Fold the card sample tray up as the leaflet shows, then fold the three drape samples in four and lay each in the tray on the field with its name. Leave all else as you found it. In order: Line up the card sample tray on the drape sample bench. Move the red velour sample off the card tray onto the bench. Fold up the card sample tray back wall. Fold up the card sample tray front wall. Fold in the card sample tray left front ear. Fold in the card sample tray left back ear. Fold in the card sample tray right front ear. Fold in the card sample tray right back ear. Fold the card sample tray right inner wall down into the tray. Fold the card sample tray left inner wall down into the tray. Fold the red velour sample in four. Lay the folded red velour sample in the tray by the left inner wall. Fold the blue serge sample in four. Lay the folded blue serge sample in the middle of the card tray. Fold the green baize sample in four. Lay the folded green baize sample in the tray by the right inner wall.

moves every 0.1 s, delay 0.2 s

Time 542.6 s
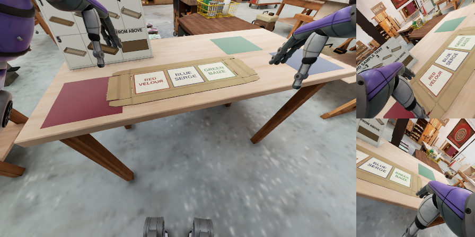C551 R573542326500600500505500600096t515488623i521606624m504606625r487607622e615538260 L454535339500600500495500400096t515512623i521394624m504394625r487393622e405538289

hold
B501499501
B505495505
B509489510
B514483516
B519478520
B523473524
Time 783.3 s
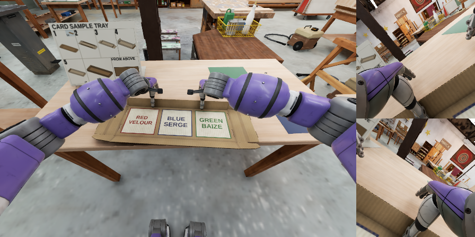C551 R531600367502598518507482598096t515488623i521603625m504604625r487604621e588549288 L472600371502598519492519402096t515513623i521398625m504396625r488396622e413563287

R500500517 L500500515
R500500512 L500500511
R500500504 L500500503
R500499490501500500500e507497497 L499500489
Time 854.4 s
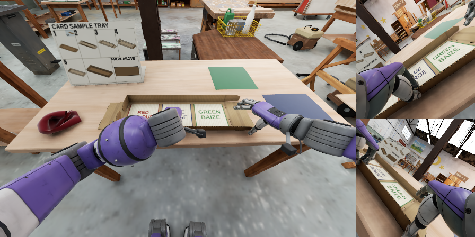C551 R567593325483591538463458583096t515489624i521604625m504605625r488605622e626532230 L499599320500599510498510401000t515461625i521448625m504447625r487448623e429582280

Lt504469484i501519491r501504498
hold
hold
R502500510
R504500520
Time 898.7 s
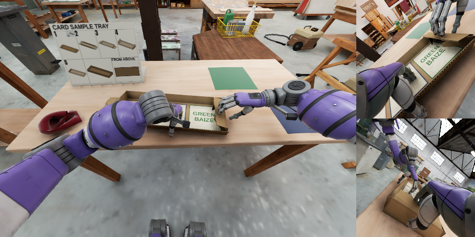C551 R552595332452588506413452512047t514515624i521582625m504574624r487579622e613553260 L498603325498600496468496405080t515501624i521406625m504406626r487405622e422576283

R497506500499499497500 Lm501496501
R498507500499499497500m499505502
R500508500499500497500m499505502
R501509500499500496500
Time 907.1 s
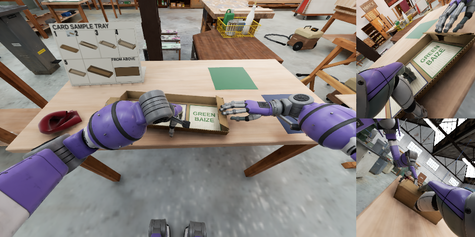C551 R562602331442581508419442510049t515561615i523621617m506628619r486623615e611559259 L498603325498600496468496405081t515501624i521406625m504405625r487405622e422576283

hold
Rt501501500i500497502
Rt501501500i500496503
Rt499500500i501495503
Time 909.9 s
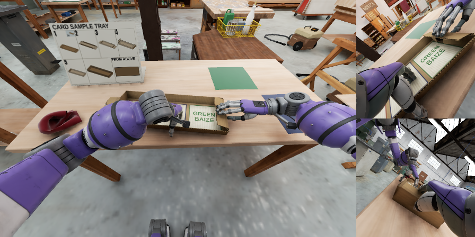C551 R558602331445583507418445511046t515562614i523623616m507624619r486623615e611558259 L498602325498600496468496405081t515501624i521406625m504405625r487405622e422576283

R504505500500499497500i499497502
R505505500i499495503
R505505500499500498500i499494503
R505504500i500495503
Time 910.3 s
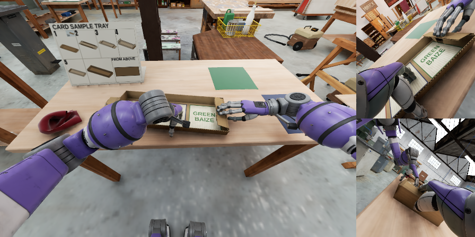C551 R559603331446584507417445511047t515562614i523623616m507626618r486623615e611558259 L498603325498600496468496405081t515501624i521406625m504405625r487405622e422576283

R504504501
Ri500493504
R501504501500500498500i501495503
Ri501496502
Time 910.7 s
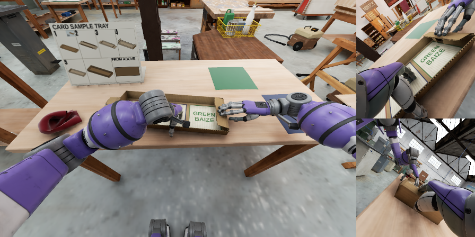C551 R561603331446584507417446511047t515562614i523621617m507626618r486623615e611558259 L498603325498600496468496405081t515501624i521406625m504405625r487405622e422576283

Ri501498501
Ri501501499
R502506501499500497500i501505496
R503507501
R503507500499500496500i500505497
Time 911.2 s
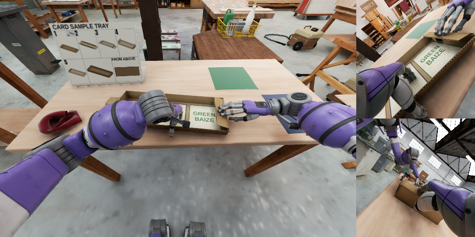C551 R561603331446584507417446510046t515562614i523621617m507625619r486623615e611558259 L498603325498600496468496405081t515501624i521406625m504405625r487405622e422576283

R502507500i500505496r499499500 Lm500498502
R502507500499500496500i500503498r499497501
R502507500i500499501r499495502
Ri500496503r499493504
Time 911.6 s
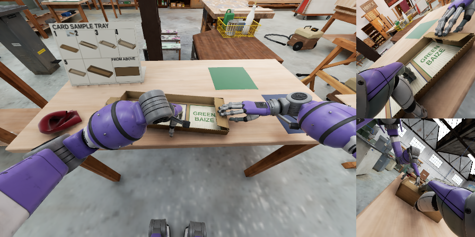C551 R561604331448585507415448511050t515562614i523626614m507629617r486624614e611558259 L498602325499600496468496405081t515501624i521406625m504405625r487405622e422576283

Ri500493504r500492505
R502505501i499491505r501492505
Rr501491505
Ri500496502r502493503
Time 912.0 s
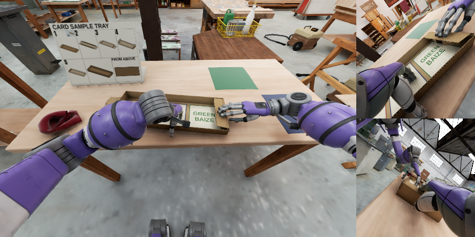C551 R562604331449586506415448510047t515562614i523622616m507627618r485622616e611557259 L498602325499600496468496406081t515501624i521406625m504405625r487405622e422576283

Rm500496502r502496501
R502506501m500497501r502500499
R503506501499501497500r501503498
R504507500499501496500r501505497 Lm501498501
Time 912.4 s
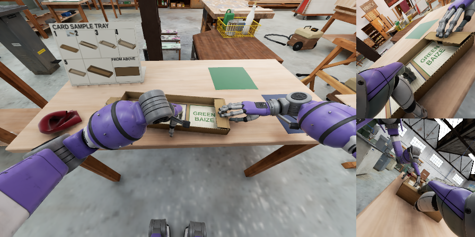C551 R562604331449586506415448510044t515562614i523619618m507624619r487619617e611557259 L498602325499600496468496406081t515501624i521406625m504405625r487405622e422576283

R504507500499500495500r499506497
R504507501499500495500r499502499
R504507501499500495500r499499501
R505507501499500495500r499497502
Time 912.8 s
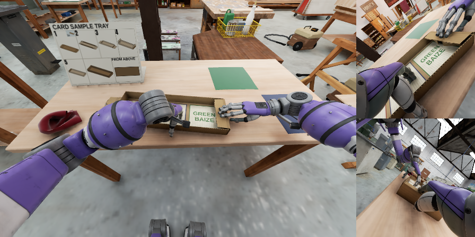C551 R562605331451587506414451511047t515562614i523622616m507626618r486625614e612557259 L498603325499600496468496405081t515501624i521406625m504405625r487405622e422576283

hold
Lm500498501
hold
Rr500498501
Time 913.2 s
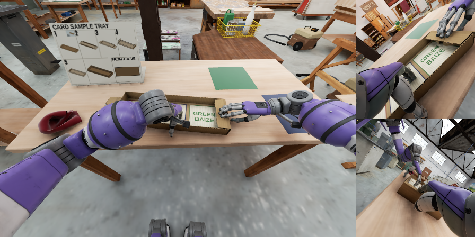C551 R563605331453588506413452510047t515562614i523622616m507626618r486623615e612557260 L498603325498600496468496405081t515501624i521406625m504405625r487405622e422576283

R502506500499501496500r501498501
R502505500499501494500r501497501 Lm500499502
R502505501499501492500
R502504501499500491500
R502504501498500491500
R502504500498500491500i499495503r499498502
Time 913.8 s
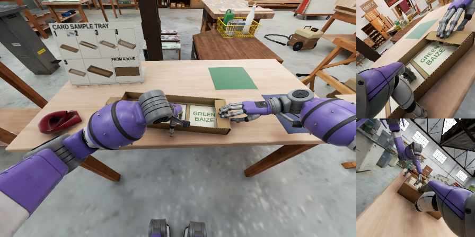C551 R563604331456590506411456511046t515562614i523622616m507625618r486622615e612555259 L498603325498600496468496405081t515501624i521406625m504405625r487405622e422576283

R503504500498501490500r499499502
R503504500499501490500
R503504501498501490500i500495503
Rm499494503r499497501
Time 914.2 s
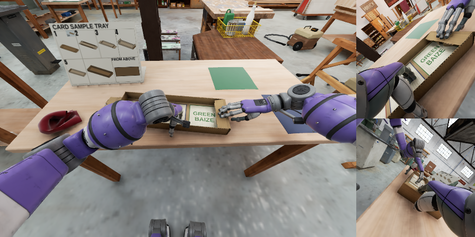C551 R564603331466594505407465512047t515562614i523622616m507626618r486623616e614552259 L498602325499600496468496405081t515501624i521406625m504405625r487405622e422576283

R502507501499500495500r499500499 Lm500499501
Rr499502498
Rm499494503r499501498
R503506500t500483506i498480509m497477507r502480507
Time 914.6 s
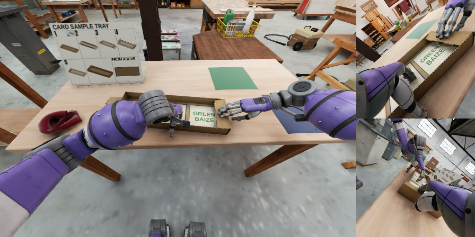C551 R564602331470595505405469512048t515562614i523623616m507626618r485623615e614551259 L498602325499600496468496406081t515501624i521406625m504405625r487405622e422576283

R506499500499500500500t500459510i498475510m497471508r503474508
R510492500499500503500t500471509i498479509m497481507r502486506
R514489499499501504500t501503501i499486505m499486504r501492503
R513486499500501505500t501513499i499492503r500496501 Lm500500502
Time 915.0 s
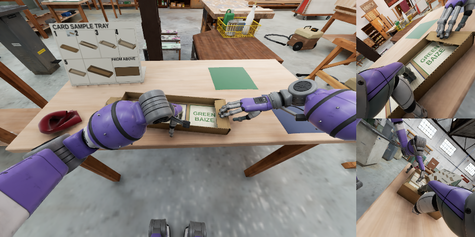C551 R565600331467594505406467511061t515536623i522612621m505614623r487609620e615551259 L498603325499600496467496406081t515501624i521406625m504405625r487405622e422576283

R509483500500500506500t501497499i499495502r500498501e504493497
R507482500500500507500t500489499m500496501r500498500
R508483500501500508500t500491499i500497501
R509486500501500508500t500499499i500497501m500499501r500499500
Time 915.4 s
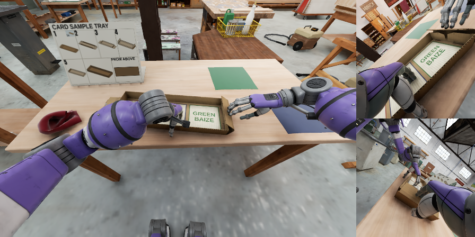C551 R568595330460592505409460511047t516541623i521602625m504604625r487604622e615550257 L498602325498600496468496405080t515501624i521406625m504406625r487405622e422576283

R506492501500500505500t500502499m500499500r500498500
R502497501500500502500t499488502i500501499 Lm500498501
Ri500496499m500494499r500493500
Ri500494499m500489500r500488500
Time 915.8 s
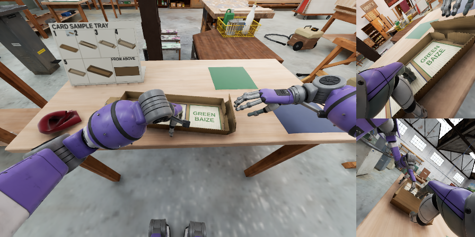C551 R571588330451587506414451511052t516534622i521599626m504602626r487602622e616549256 L498602325498600496468496405080t515501624i521406625m504406625r487405622e422576283

R500501501i500494499m500488500r500488500
Ri500492499m500488500r500488500
Ri500490500m500488500r500488500
Ri500490500m500488500r500488500
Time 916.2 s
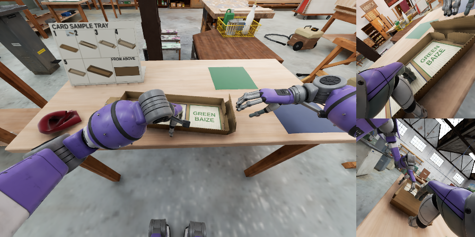C551 R571588330451587506414450511056t515521624i521592626m504592626r487590622e616549256 L498602325498600496468496406080t515501624i521406625m504406625r487405622e422576283

Ri500489500m500488500r500490500
R498501501i500490500m500495500r500495500
R494501502500500501500t500497500i500495500m500495500r500497500
R491501502500500502500t500504499i500497499m500498499
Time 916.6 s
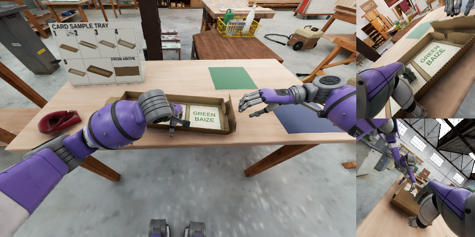C551 R571588330451587506414450511042t515521624i521580626m504577626r487576622e616549256 L498602325498600496468496406080t515501624i521406625m504406625r487405622e422576283

R490501502500500502500t501516496i500492498m500494498
R491501501t500501500i500498500m500499500
R490501501500501502500t500505500i500495500m500497500
R493501501t499492502i500503501m500502501
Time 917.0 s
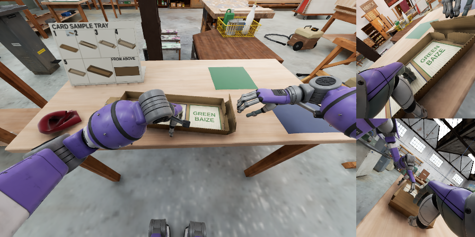C551 R568588330449586506415449511031t515526623i521571625m504572624r487573622e615550257 L498602325498600496468496406080t515501624i521406625m504406625r487405622e422576283

R496501501500500501500
Lm501498502
hold
hold
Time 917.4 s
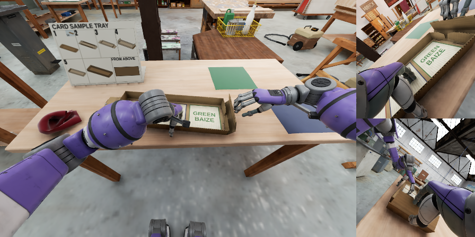C551 R565588330448585507416447511032t515524624i521571625m504571625r487573622e615551257 L498602325498600496468496406080t515501624i521406625m504406625r487405622e422576283

R494501502
R487501503
R484502503
R485503502 Lm500497501
R487504502
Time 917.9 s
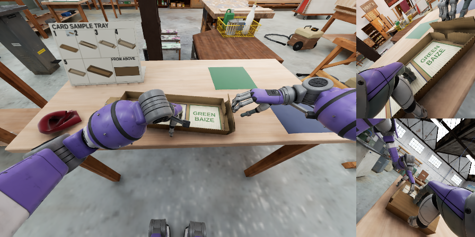C551 R561589331448585506416447511035t515522624i521572625m504572625r487573622e614552258 L498602325498600496468496405080t515501624i521406625m504406625r487405622e422576283

R487504502i501501500
R489505502
R491506502e498500503
R493507502500500499500
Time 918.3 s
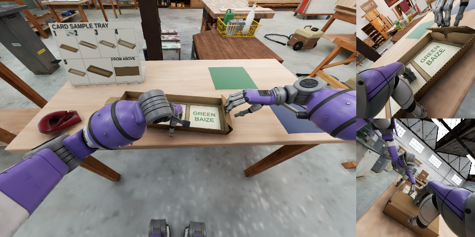C551 R556590331447585506416447511035t515522624i521572625m504572625r487573622e613553259 L498602325498600496468496405080t515501624i521406625m504406625r487405622e422576283

R494507502500500498500
R495508501500500496500
R496507501499500494500
R498505501499500495500
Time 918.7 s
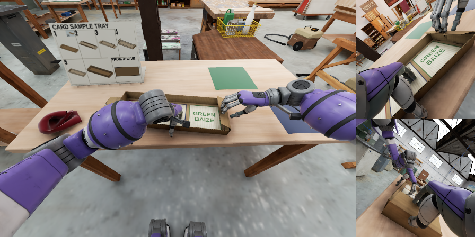C551 R553592332449585506415448511036t515522624i522573625m504572625r487573622e613553260 L498602325498600496468496405081t515501624i521406625m504406625r487405622e422576283

R499503501
hold
hold
R499503501500500497500
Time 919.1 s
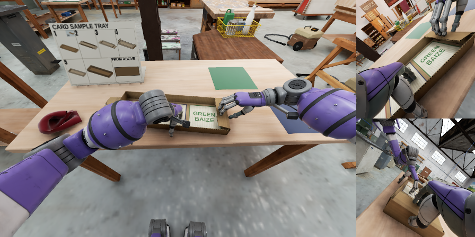C551 R552594332453588506412453511036t515522624i522573625m504573625r487573622e613553260 L498602325498600496468496405081t515501624i521406625m504405625r487405622e422576283

R497505501499500493500m500498500
R496505501498500492500
R497505501498500492500
R497505501499500492500
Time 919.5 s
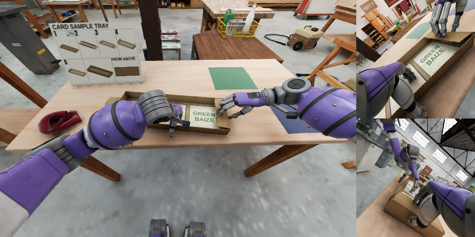C551 R552595332457590506410457511036t515522624i522573625m504573625r487573622e613552261 L498602325498600496468496405081t515501624i521406625m504405625r487405622e422576283

R497504501499500492500
R498503501499500495500 Lm501498502
hold
hold
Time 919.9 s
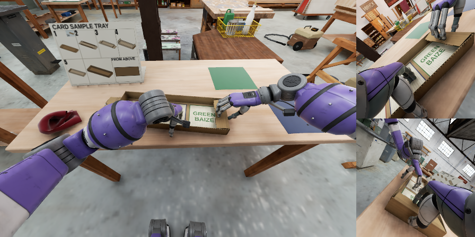C551 R551596332468595504406468512035t515522624i522573625m504571625r487573622e612550263 L498602325498600496468496405081t515501624i521406625m504405625r487405622e422576283

hold
R499503501499500495500t500501500i499498500m500501501r500495500
R497505501499500492500t501508499i499496499m500499500r500494500
R497505501499500490500
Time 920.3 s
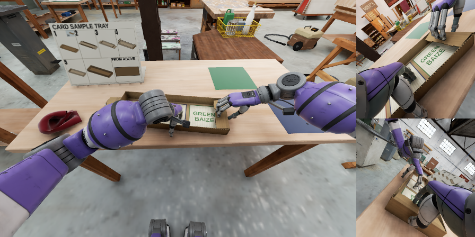C551 R551596332469595504406469512035t515522624i522573625m504571625r487573622e612550263 L498602325498600496468496405080t515501624i521406625m504406625r487405622e422576283

R498505501498500490500
R499505501498499490500t500503499
R499505501498500491500
R500504501499500493500 Lm500497501
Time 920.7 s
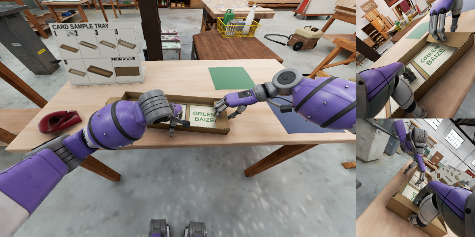C551 R550597332481598503403481513029t515526624i521569625m504571624r487567622e612548265 L498602325498600496468496405080t515501624i521406625m504406625r487405622e422576283

hold
hold
R501504500499500498500e500496502 Lm500498501
R502504501499500496500
